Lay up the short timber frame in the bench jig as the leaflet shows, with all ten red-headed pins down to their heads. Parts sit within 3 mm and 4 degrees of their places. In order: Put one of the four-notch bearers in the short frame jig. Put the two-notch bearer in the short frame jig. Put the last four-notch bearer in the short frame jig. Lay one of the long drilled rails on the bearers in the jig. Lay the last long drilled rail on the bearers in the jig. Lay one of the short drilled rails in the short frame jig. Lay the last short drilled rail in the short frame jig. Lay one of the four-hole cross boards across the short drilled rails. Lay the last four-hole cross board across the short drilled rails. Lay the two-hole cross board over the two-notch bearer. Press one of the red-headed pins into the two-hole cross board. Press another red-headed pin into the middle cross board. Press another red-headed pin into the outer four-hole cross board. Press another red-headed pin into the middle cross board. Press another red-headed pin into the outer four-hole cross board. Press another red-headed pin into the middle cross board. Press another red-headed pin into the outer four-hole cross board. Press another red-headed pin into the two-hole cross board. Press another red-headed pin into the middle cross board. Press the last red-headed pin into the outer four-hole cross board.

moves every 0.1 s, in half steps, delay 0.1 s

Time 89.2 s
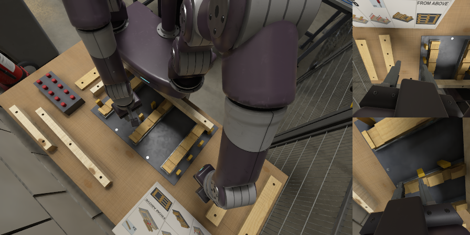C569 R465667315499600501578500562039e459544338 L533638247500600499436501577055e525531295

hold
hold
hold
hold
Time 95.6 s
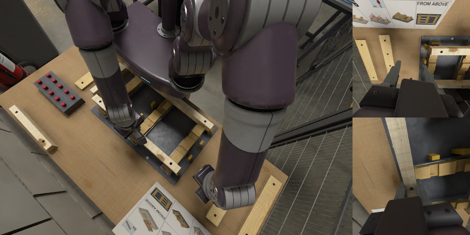C569 R469669297500600500563500577028e460552333 L532638246500600499436501577055e524531295

R500510502
R500516502
R500516502
R498512504
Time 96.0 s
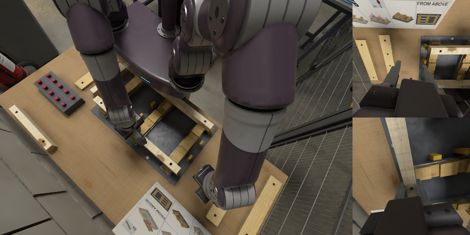C569 R469672297501600499563500577028e460553332 L532638246500600499436501577055e524531295

R494506506
R496506506502500502500
R498508504
R502512502
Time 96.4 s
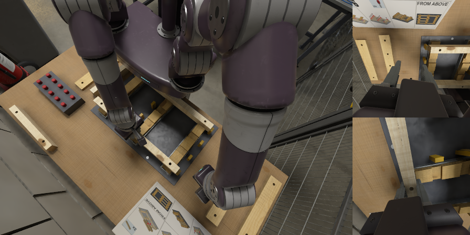C569 R468675297500600500563500577028e460555330 L532638246500600499436501577055e524531295

R502514502500500502500
R500510502
R500508502
hold
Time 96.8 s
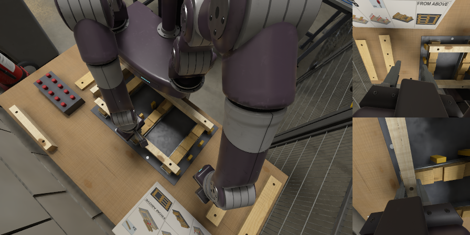C569 R468678297499600501563500577028e461559329 L533638246500600499436501577055e524531295

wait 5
R500500502
hold
hold
R498502502500500500511
hold
